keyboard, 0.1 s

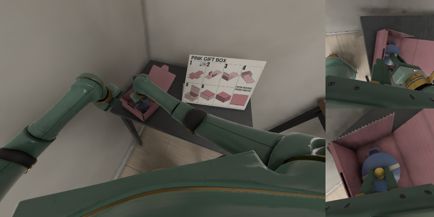R -144 541 433, -25 93 28, 74 -1 68, 24. L -222 438 337, 7 91 42, 64 -36 68, 0. Base. Camera 1461, 0 82 57, 100 0 0

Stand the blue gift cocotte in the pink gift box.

R> f1 x23
